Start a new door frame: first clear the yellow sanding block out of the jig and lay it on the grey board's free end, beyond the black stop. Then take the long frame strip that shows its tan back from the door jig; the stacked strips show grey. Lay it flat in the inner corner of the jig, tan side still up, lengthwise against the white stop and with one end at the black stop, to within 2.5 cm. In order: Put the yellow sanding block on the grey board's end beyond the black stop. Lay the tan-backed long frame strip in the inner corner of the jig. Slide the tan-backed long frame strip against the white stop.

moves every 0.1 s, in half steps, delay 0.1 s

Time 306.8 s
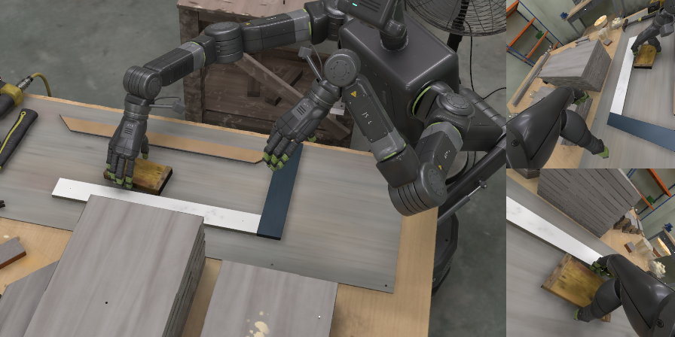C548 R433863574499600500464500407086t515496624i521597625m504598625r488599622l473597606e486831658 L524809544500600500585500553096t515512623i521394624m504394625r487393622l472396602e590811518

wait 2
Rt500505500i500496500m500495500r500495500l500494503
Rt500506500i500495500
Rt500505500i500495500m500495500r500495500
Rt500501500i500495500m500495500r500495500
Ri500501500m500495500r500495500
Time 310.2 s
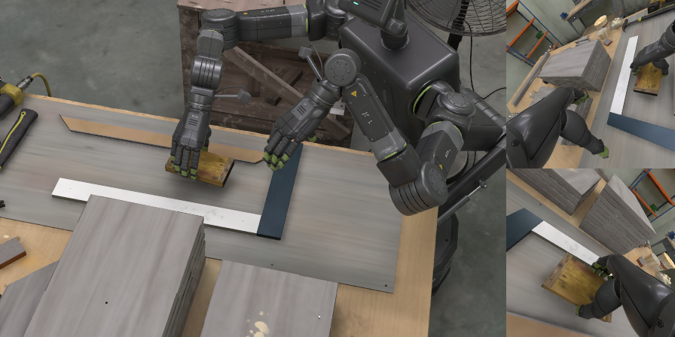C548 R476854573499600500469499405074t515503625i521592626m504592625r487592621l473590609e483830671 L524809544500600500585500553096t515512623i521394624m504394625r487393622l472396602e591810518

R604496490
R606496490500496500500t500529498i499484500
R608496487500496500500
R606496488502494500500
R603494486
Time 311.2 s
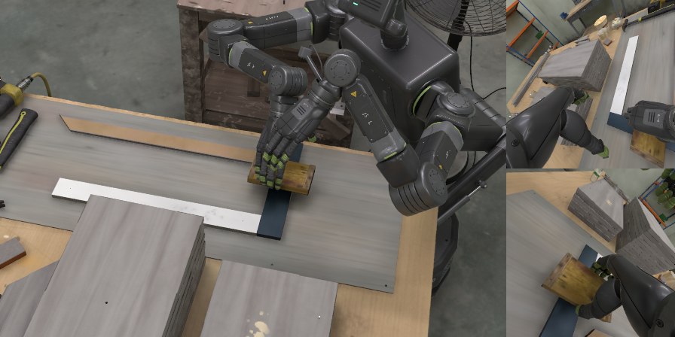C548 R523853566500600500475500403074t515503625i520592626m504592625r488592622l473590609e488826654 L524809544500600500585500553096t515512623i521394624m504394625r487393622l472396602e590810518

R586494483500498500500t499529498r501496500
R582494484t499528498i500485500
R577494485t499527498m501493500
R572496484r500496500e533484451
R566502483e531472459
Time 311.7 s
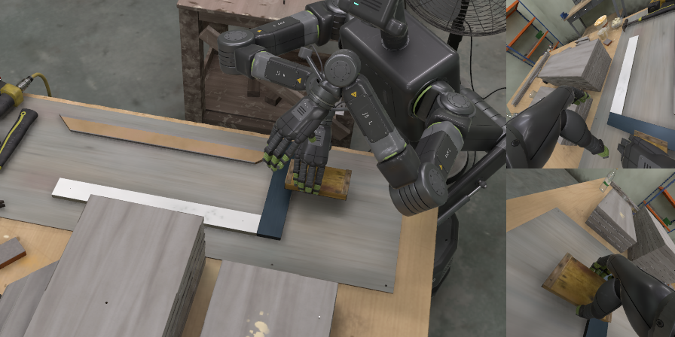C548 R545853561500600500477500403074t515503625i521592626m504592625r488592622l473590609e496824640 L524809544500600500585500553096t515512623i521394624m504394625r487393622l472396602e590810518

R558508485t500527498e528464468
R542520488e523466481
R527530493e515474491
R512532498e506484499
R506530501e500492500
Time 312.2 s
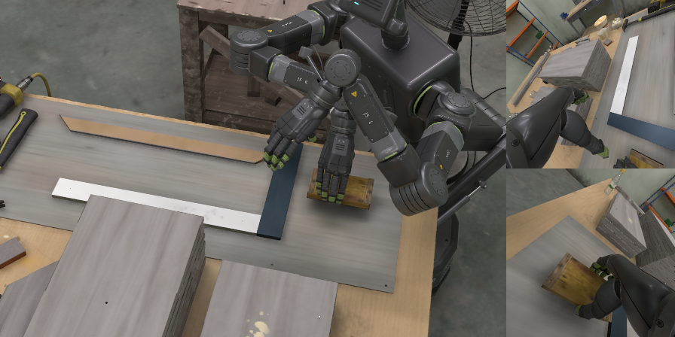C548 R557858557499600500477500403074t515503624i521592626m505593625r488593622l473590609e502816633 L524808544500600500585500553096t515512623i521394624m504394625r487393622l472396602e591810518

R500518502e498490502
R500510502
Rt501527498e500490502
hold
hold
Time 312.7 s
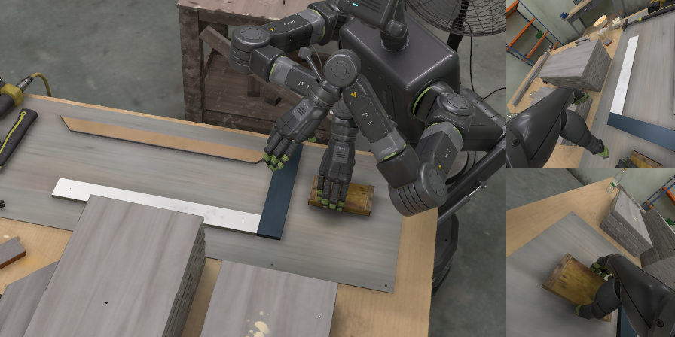C548 R557862557500600500477500403074t515503625i521592626m505593625r488593622l473590609e502814633 L524809544500600500585500553096t515512623i521394624m504394625r487393622l472396602e590810518

hold
R498498502
hold
hold
R499498504
hold
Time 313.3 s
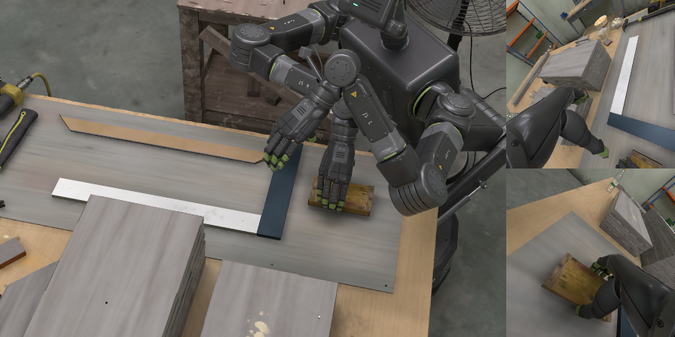C548 R557862557500600500477500403074t515503625i521592626m505593625r488593622l473590609e502813633 L524809544500600500585500553096t515512623i521394624m504394625r487393622l472396602e590811518

hold
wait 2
Rt502527498m500492499
R500498502
R500502502
R500504502
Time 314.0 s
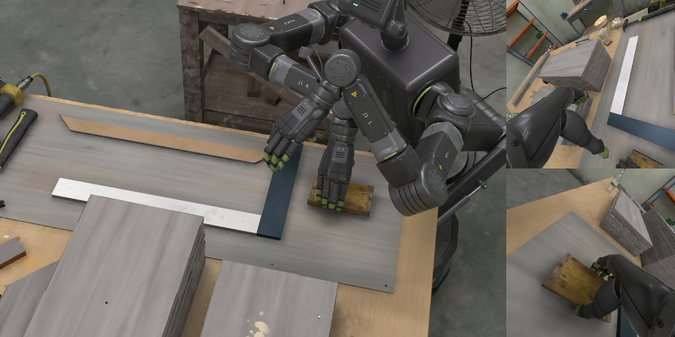C548 R557862557500600500477500403074t516503625i521592626m504592625r488592622l473590609e502814633 L524809544500600500585500553096t515512623i521394624m504394625r487393622l472396602e590811518

R500506502
R500504502
R501504504
R500496502t500526498i499486500m500493500
hold
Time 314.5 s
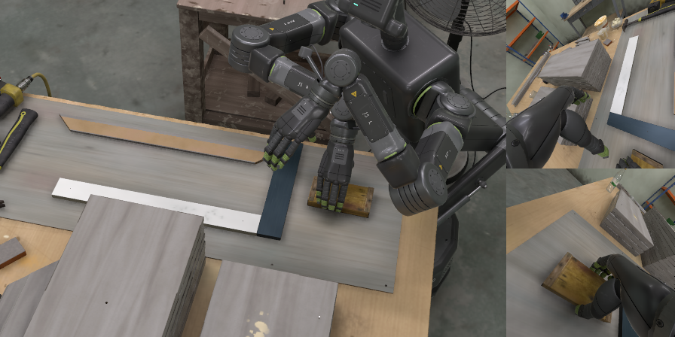C548 R557863557500600500477500403074t516503625i521592625m504592625r488592621l473590609e502814633 L524809544500600500585500553096t515512623i521394624m504394625r487393622l472396602e590811518

hold
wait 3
R501498504t499517500i500490501m500495500r500497500
R501498504498500500500t500504500i500498500m500499500r500499500
R501494504t500499500i500501500m500501500r500501500l500501500
R501488504t500499500i500501500m500501500r500502500
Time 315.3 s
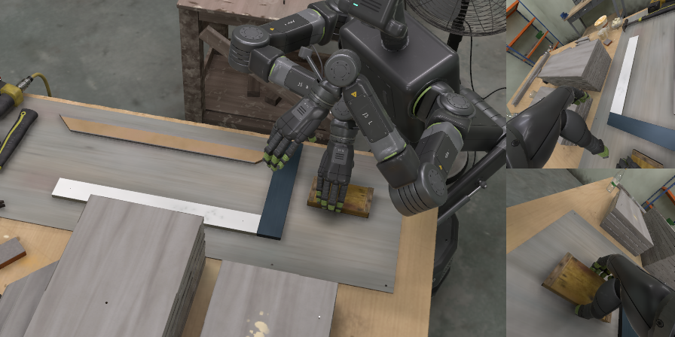C548 R557863557500600500477500403075t516502624i520593625m504593625r487592621l473590609e502814633 L524809544500600500585500553096t515512623i521394624m504394625r487393622l472396602e590811518

R502478502t500499500i500502500m500502500r500502500l500501500e503484504
R502474502t500498500i500502500m500503500r500503500l500503499e505472505
R502470502t500493500i500506500m500507500r500506500l500508497e505466507
R501476504t499492500i500505501m500508500r500508500l500511495e503470506
R498482502t499494500m500505500l500508496
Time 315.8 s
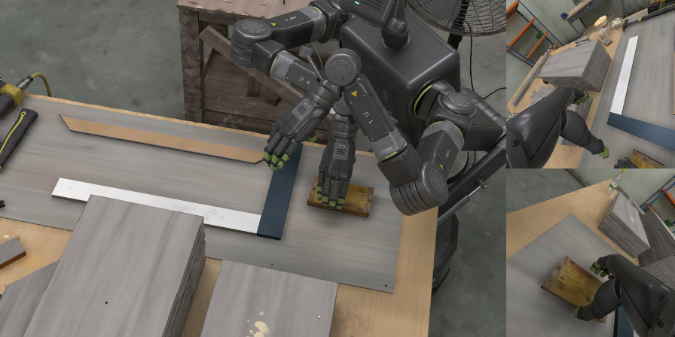C548 R557859557499600500477500403085t516497624i520597625m504597625r487597622l472594607e503810634 L524809544500600500585500553096t515512623i521394624m504394625r487393622l472396602e591810518

R498492502i501502500
hold
R503496504
hold
hold
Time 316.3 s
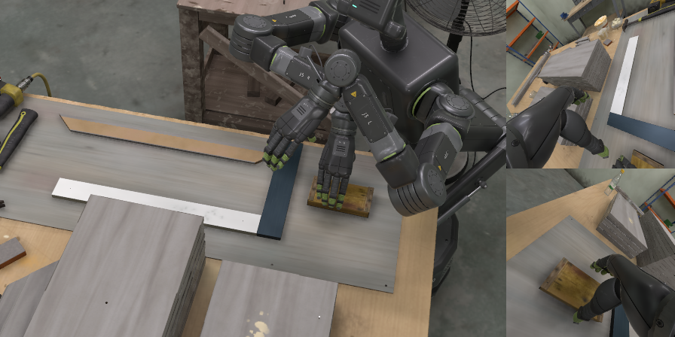C548 R557857557499600500477500403095t515492624i521602625m504602625r487603622l472602603e503807635 L524809544500600500585500553096t515512623i521394624m504394625r487393622l472396602e590811518

hold
R502498502
hold
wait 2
R499494504
R493490507
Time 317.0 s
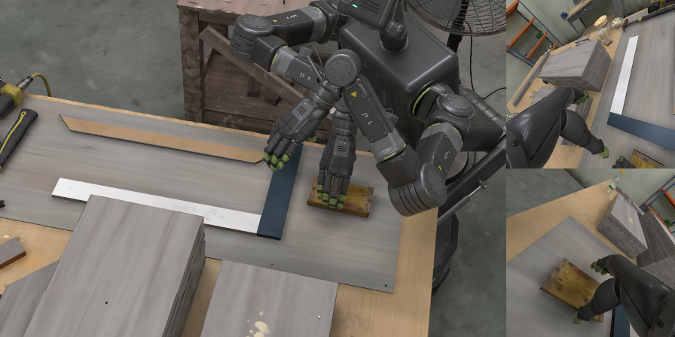C548 R557857557500600500477500403095t515491624i521602625m504602625r487603622l472602603e503807634 L524809544500600500585500553096t515512623i521394624m504394625r487393622l472396602e590811518

R484488511
R477486517
R465486521
R456488525
R444488529e467502551
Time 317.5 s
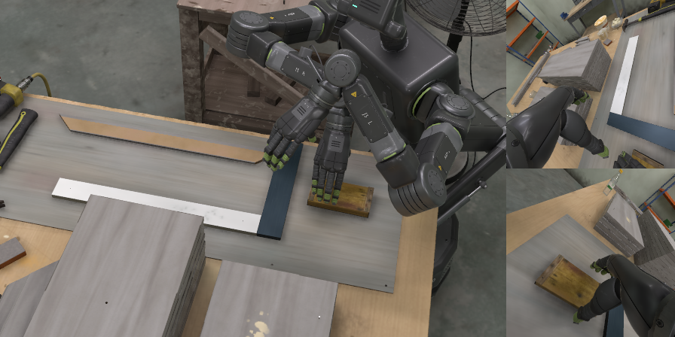C548 R553855560500600500478500403095t515491624i521602625m504602625r487603622l472602603e500807638 L524809544500600500585500553096t515512623i521394624m504394625r487393622l472396602e590811518

R439490532
R430490536
R424496537t500501500i500499500m500499500r500499500
R416492539t500504501i499500500l500499501
R414492541t500502500i499500500m500498500r500498500l500501500
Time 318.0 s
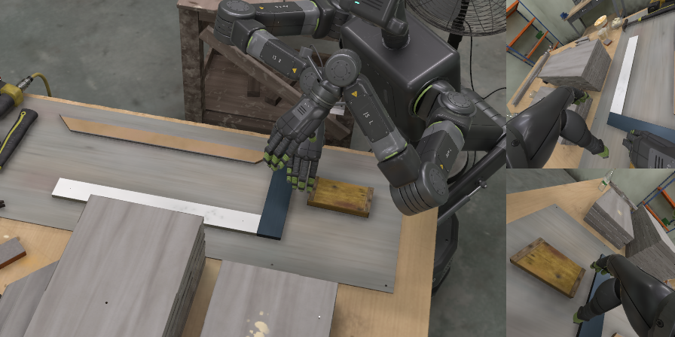C548 R537853567500600500477499403095t515492624i521602626m504602625r487602622l472602603e492808652 L524809544500600500585500553096t515512623i521394624m504394625r487393622l472396602e591810518

R411492544t500503500i500499500m500499500r500498500l500497501e470512579
R407492544t500509501i500494501m500498500r500496500l500496502
R405494545t500502500i501498500m500496500l499500500
R403492545t500502500m500499500r500496500l500500501
R403494547t500510501i500496501m500497501r500497500l500497502
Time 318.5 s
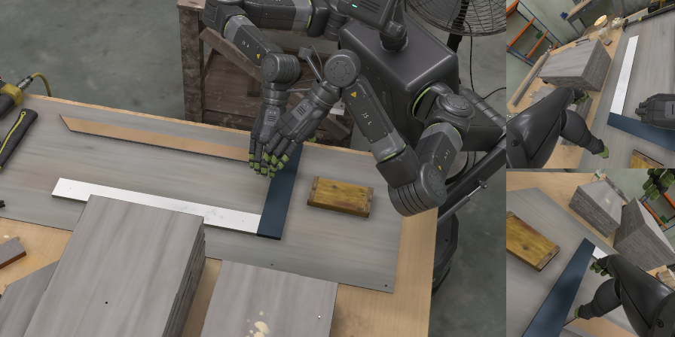C548 R513852578500600500477499403084t515499625i521598626m504598625r487598621l472600605e484813675 L524809544500600500585500553096t515512623i521394624m504394625r487393622l472396602e590811518

R399494546t500502499i500497499m500495500r500495500l500499500e493518571
R399496546t500500499l500496502
R401496546t500499499i500499499m500496500r500496500l500499501
R405500545t499500500i500498500m500499500l501495502
R404498543t500507501i500495501m500498500
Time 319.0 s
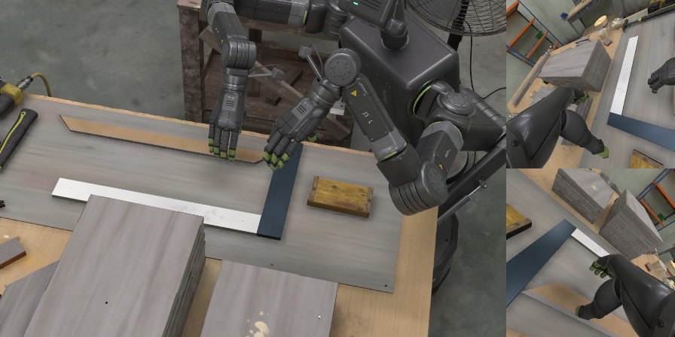C548 R491851588500600500478500403076t515502624i521595625m504593625r487592621l472597606e483817689 L524809544500600500585500553096t515512623i521394624m504394625r487393622l472396602e590810518

R408498540t500501500i500497500m500498500
R409496538t500503500m500499500e501508524
R413500533t500508500i500496500m500498500l499503499
R418504530t500498500i500499500m500499500
R424506527
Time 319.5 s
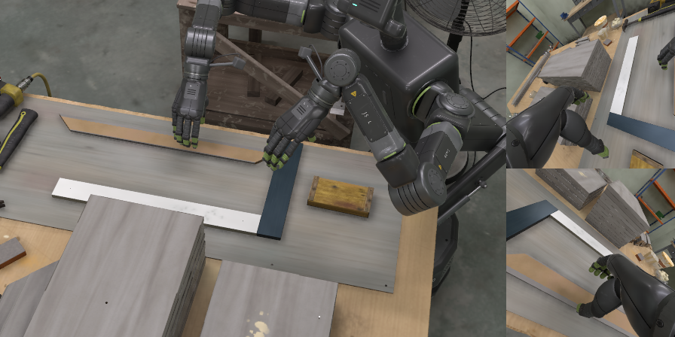C548 R468851597500600500478500403067t515508625i521590625m504591625r487591621l473590609e483821697 L524809544500600500585500553096t515512623i521394624m504394625r487393622l472396602e590811518

R432510527
R443514521i500501500
R450516518
R465520511
R477522508e500506498
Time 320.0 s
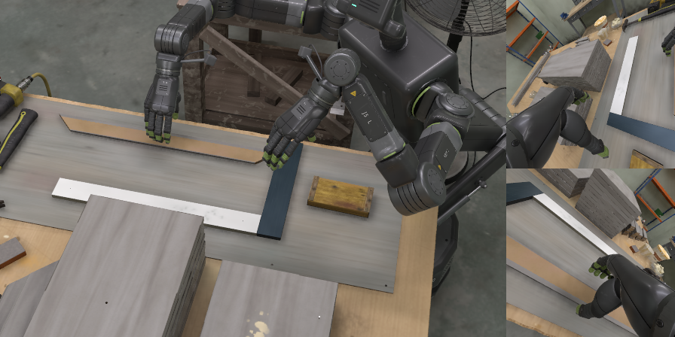C548 R450855603500600500477500403071t515504625i521590626m504590625r487591621l473591609e483825698 L524809544500600500585500553096t515512623i521394624m504394625r487393622l472396602e590811518

R489520504
R496514503
hold
hold
hold
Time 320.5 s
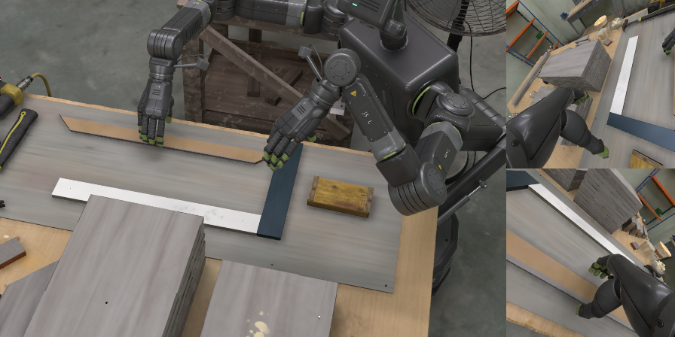C548 R448859604500600500477500403071t515504625i521590626m504590625r487591621l473591609e483825698 L524809544500600500585500553096t515512623i521394624m504394625r487393622l472396602e590811518

hold
hold
hold
R504496499
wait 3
Rt500500499i500499500m500499500r500499500l500501500
R502502500t500502500
R500506500t500501500m500498500r500498500l500499500
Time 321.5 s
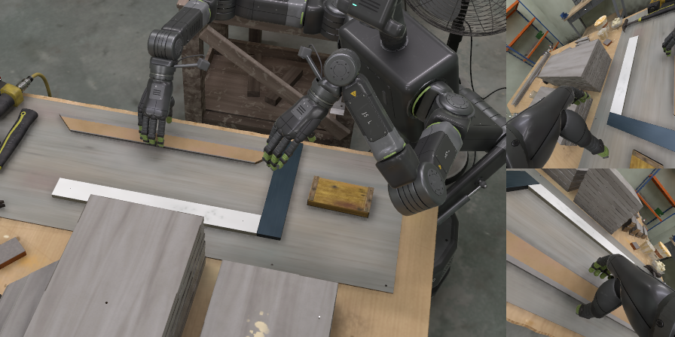C548 R448859604500600500477500403071t515504625i521590626m504590626r487591621l473591609e483825698 L524809544500600500585500553096t515512623i521394624m504394625r487393622l472396602e590811518

R500510500t500504500i500499500m500499500r500498500
R498510500t500508500i500496500m500498500r500498500l500498501
R500510500500498500500t500501500i500499500m500499500r500498500
R500510500t500505500i500496500m500497500
R500510500t500497500i500499500m500499500
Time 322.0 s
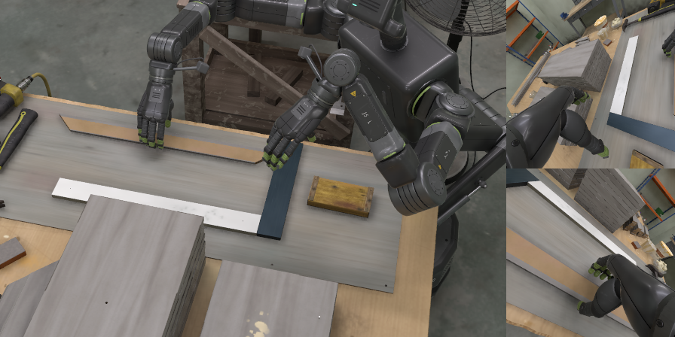C548 R447862604500600500478500402062t515510625i521587626m504588626r488588621l473590609e483827698 L524809544500600500585500553096t515512623i521394624m504394625r487393622l472396602e590811518

R500510502t500498500m500499500
R500508502i500501500
R502504502
R502502500
R502502500
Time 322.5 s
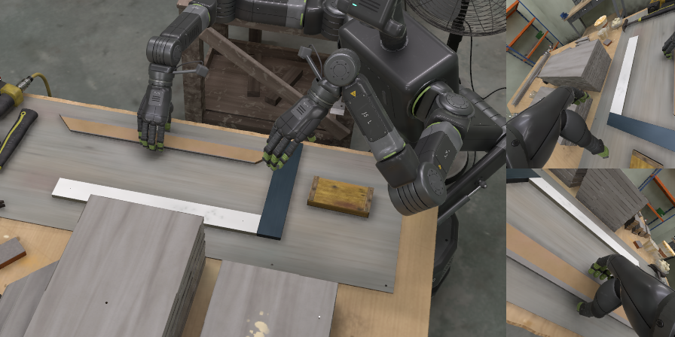C548 R447864604500600500478500402063t515508625i521586626m504586626r488587621l473589609e483828698 L524809544500600500585500553096t515512623i521394624m504394625r487393622l472396602e590811518

R502504500
hold
R502502502
R502502502
hold
R502504502502500500500
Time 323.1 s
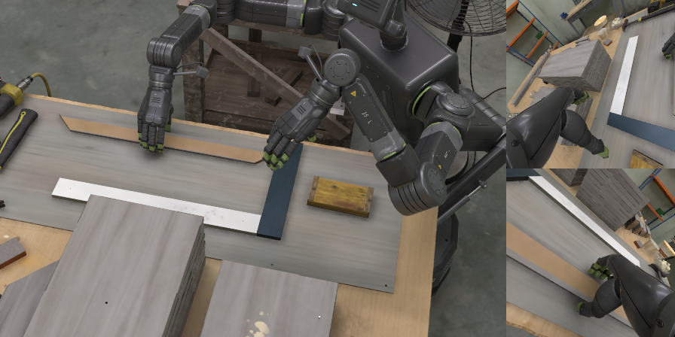C548 R447865604500600499478499402063t515508625i521586626m504587625r488587621l473589609e483828698 L524809544500600500585500553096t515512623i521394624m504394625r487393622l472396602e590811518

R502498500500500500500
hold
R502498502500500500500
R502498502
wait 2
Rt500504500i500496500m500495500r500495500l500497500
Rt500509500i500490500m500490500r500490500l500492500
R502500500502500500500t500511500i500488500m500488500r500488500l500490500
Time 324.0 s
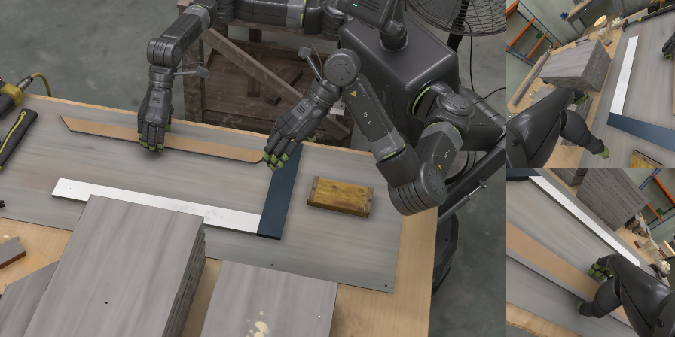C548 R447865604500600500478499402059t515509625i521584626m504584625r488584621l473586610e483828698 L524809544500600500585500553096t515512623i521394624m504394625r487393622l472396602e590811518

Rt500502500i500499500m500499500r500494500l500494499
Rt501510498i500496499m500499499r500497500l500496500
Rt501520497i500492499m500497499
Rt501523496i500489499m500495499r500498500
Rt501523496i500487498m500492499r500497499
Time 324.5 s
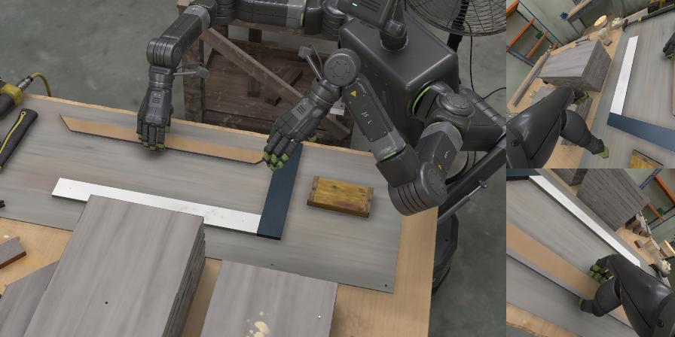C548 R447865604500600500478500402046t515517624i521578625m504578625r488577622l473577609e483828697 L524809544500600500585500553096t515512623i521394624m504394625r487393622l472396602e590811518

Rt501523495i499486497m500491498r500496499l500497500
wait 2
R500496502
R500492502
R500484498
R498476492
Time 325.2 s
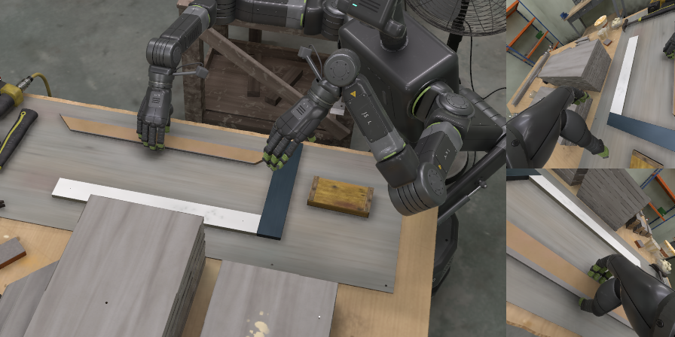C548 R447865604500600501479501402045t515517624i520577625m504577625r487577621l473574609e483828697 L524809544500600500585500553096t515512623i521394624m504394625r487393622l472396602e590811518

R497472482
R495474474
R491478465
R490484459
R489488453
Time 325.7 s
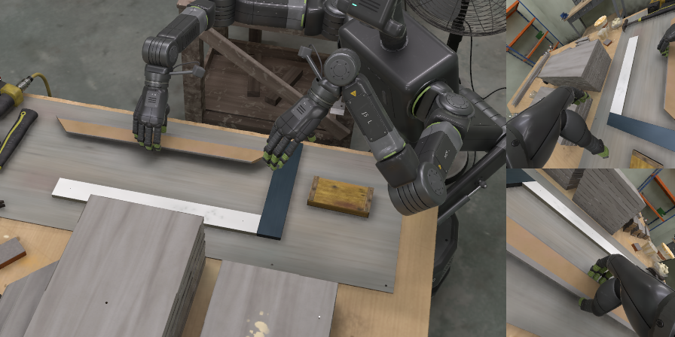C548 R445860598500600500478500402045t515517624i520577625m504577625r487576621l473574609e482826692 L524809544500600500585500553096t515512623i521394624m504394625r487393622l472396602e590811518

R489490451
R491492451
R491496451
R489498451
R489498453
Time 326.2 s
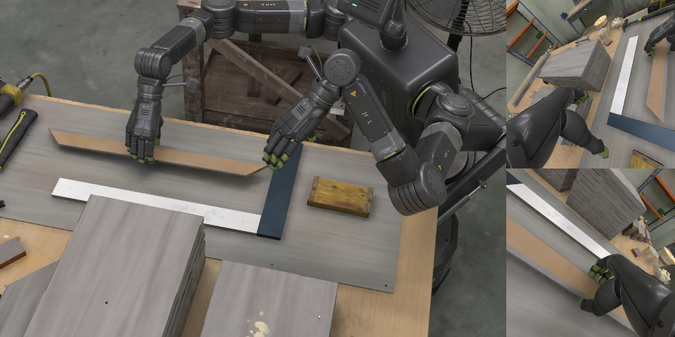C548 R442859585500600501478501402045t515517624i520577625m504577625r487575621l473574609e482825675 L524809544500600500585500553096t515512623i521394624m504394625r487393622l472396602e590811518

R489500455
R492502457
R492506461
R494508467
R495510474
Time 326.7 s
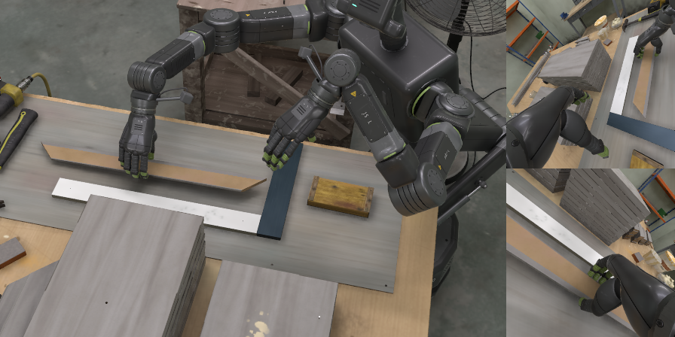C548 R439861574500600501478501402045t515517624i520577625m504577625r487575621l473574609e485825662 L524809544500600500585500553096t515512623i521394624m504394625r487393622l472396602e590811518

R497510482t500523495i501487498m501493499
R500510490
R501506496
hold
hold
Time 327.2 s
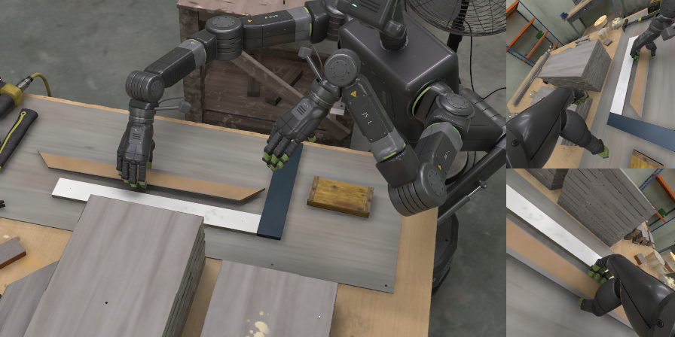C548 R438864571500600501478501402045t515517624i522577625m504578625r487575621l473574609e486826658 L524809544500600500585500553096t515512623i521394624m504394625r487393622l472396602e590811518

hold
R503498504
hold
R504500501
R508500500
R510502500
R509502502
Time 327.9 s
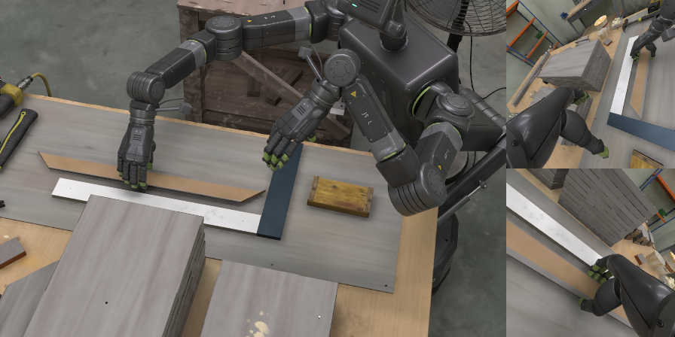C548 R439864571500600501478500402045t515517624i522577625m504578625r487576621l473574609e486827658 L524809544500600500585500553096t515512623i521394624m504394625r487393622l472396602e590811518

R507500503
R508500500
hold
R508500500
Re500496500
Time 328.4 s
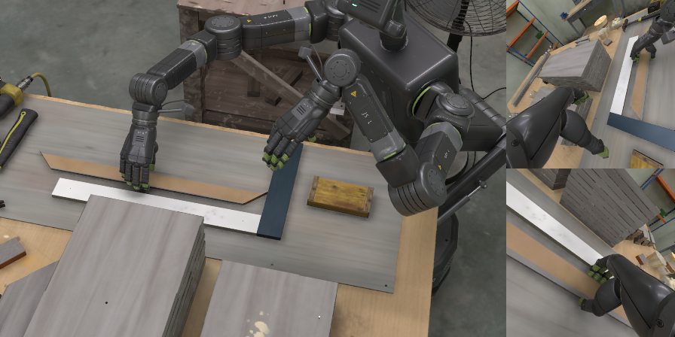C548 R440865571499600500478500402045t515517624i522577625m504578625r487576621l473574609e486827659 L524809544500600500585500553096t515512623i521394624m504394625r487393622l472396602e590811518

R507500503
R502496502
hold
hold
hold
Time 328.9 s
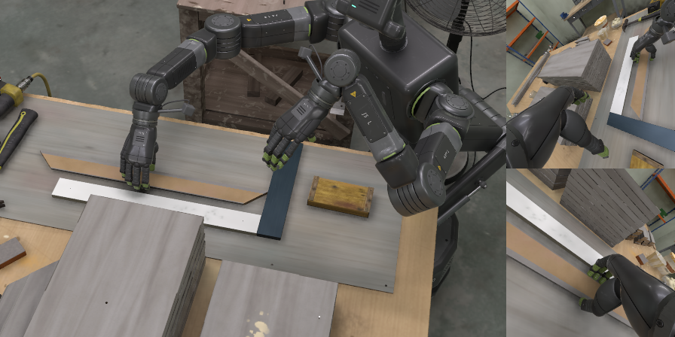C548 R440865571499600500478500402046t515516625i521578625m504578626r487576621l473574609e485826659 L524809544500600500585500553096t515512623i521394624m504394625r487393622l472396602e590811518

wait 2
R502498502t501518497i499490499m500494499r500499500
Rt500506500i500497500m500498500
Rt500499500i500501500m500501500r500501500l500501500
Rt500499500i500501500m500501500r500502500l500502500
Rt500499500i500502500m500502500r500503500l500503500
Rt500498500i500502500m500503500r500503500l500503500
Rt500496500i500504500m500504500r500504500l500504500
Ri500502500m500504500
Rt500498500m500504500
hold
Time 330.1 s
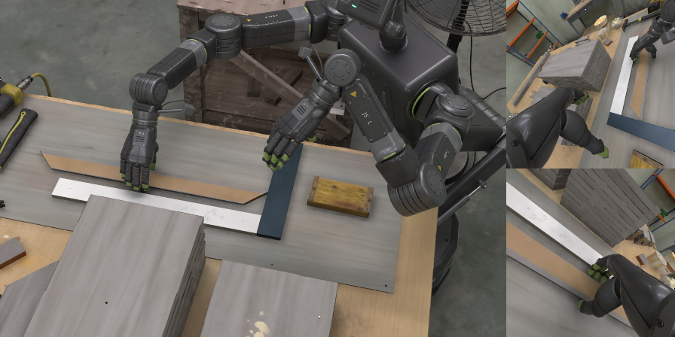C548 R440865571500600500478500402056t515511625i521582625m504583626r487581621l473579610e486826659 L524809544500600500585500553096t515512623i521394624m504394625r487393622l472396602e590811518

R503498504498500500500t500498500i500501500m500503500r500502500l500504500
R503496504492500502500t500499500i500502500
R501494506484500503500t500497500i500504500m500503500r500504501l500507500
R501490506477500506500m500501500
R501488506473500507500t500497500i500503500m500501500r500504500l501502500
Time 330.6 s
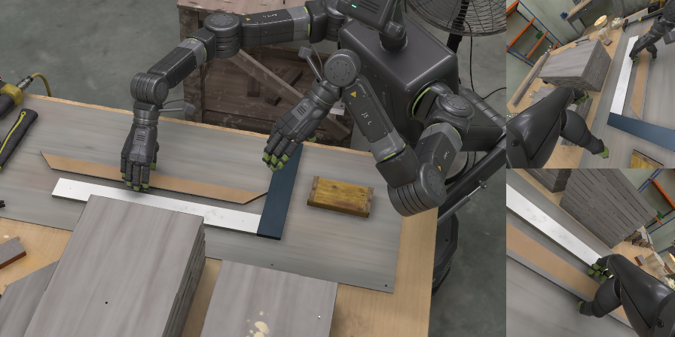C548 R440865571499600496478495402061t515509625i521584625m504587626r487584621l472585610e484828663 L524809544500600500585500553096t515512623i521394624m504394625r487393622l472396602e590811518

R503488506471500506500t500497500l500502499
R503490506474500505500
R503492504484500503500
hold
Rt500500499l500499501
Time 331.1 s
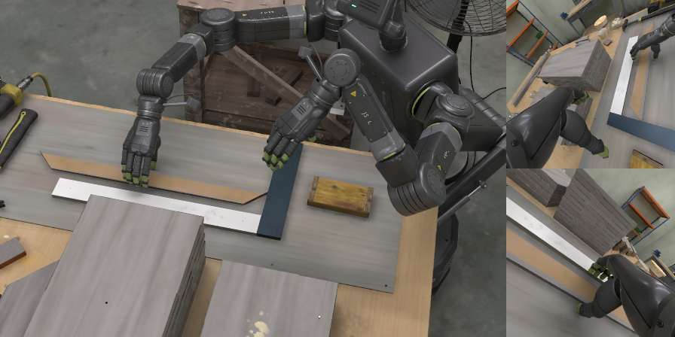C548 R440863571494597476479475405066t515506625i521587626m504587626r487588621l472589609e482833674 L524809544500600500585500553096t515512623i521394624m504394625r487393622l472396602e590811518

R502498502
Rl500501500
R502498500l500501500
R501498496
R500498492
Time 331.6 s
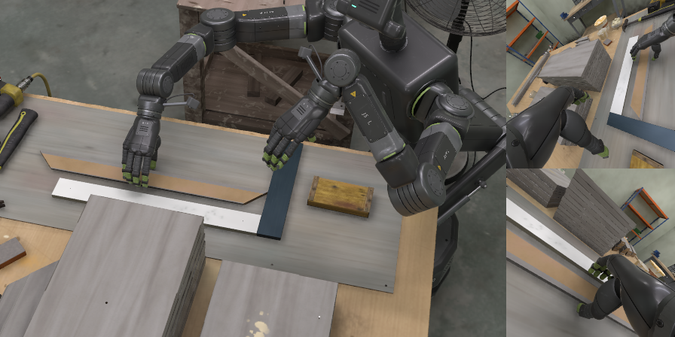C548 R440863571494597475479475406066t515506624i521587626m504587626r487588621l472590609e482833674 L524809544500600500585500553096t515512623i521394624m504394625r487393622l472396602e590811518

R500498490t500500501
R498498488
R498498488
R498500488t500503500
R498500488498500500500
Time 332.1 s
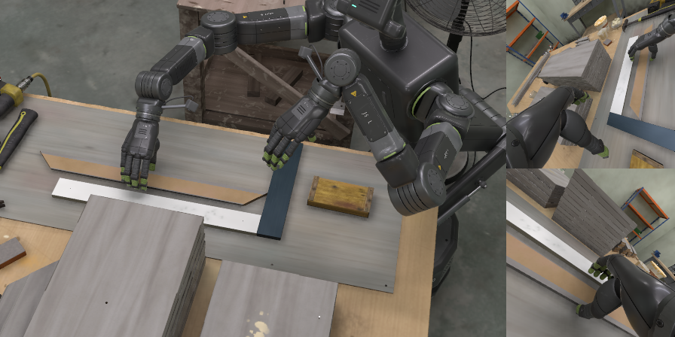C548 R440862568494597476479475405068t515504625i521587626m504587626r487588621l472590609e483833671 L524809544500600500585500553096t515512623i521394624m504394625r487393622l472396602e590811518

R500500488
R500500490t500503500
R500498492
R498498492t500503500
R500498492t500503500
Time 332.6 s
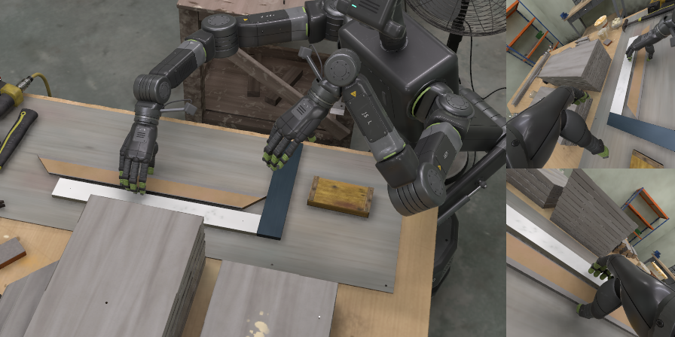C548 R439863565494597475479475406066t515506624i521587626m504587626r487588621l472590609e483833667 L524809544500600500585500553096t515512623i521394624m504394625r487393622l472396602e590811518

R501498494
R501498496
R499498496
R501498496
R501498496
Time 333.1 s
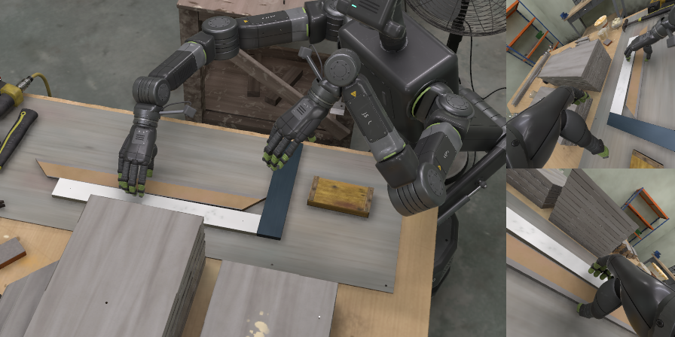C548 R439863564494597475479474406065t515506624i521587626m504587626r487588621l472590609e484833665 L524809544500600500585500553096t515512623i521394624m504394625r487393622l472396602e590811518

R501498496
hold
R501498496
R501498496t500503501
R501498496
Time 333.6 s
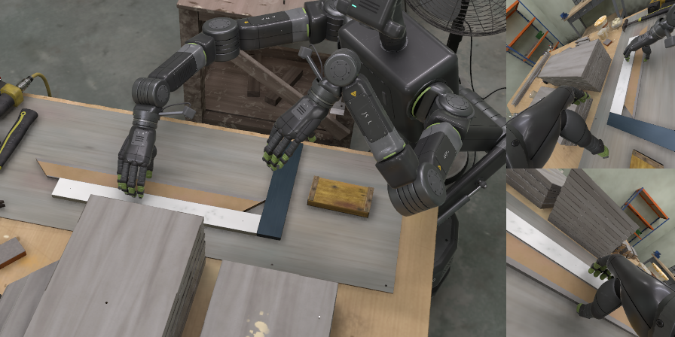C548 R438863562494597475479474406067t515505624i521587626m504587626r487588621l472590609e484833663 L524809544500600500585500553096t515512623i521394624m504394625r487393622l472396602e590811518

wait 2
Rt500506500
Rt500507500
hold
R503498506
R505494515t500508500
R508484529
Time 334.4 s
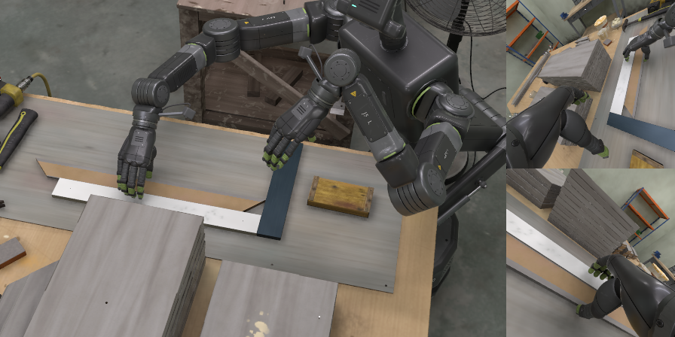C548 R438862562494597475479475406067t515505625i521587626m504587626r487588621l472590609e484833663 L524809544500600500585500553096t515512623i521394624m504394625r487393622l472396602e590811518

R510472539t501502500i500504500m500503500r500504500l500503499
R511458549502500500500t500494500m500504500l500504499
R512448553504500499500t500495500i499501500m500501500r500501500l500501500
R513440557506500499500t500491500i499504500m500504500r500504500l500503499
R513440557508500498500t500495500i500502500m500502500r500502500l500502499
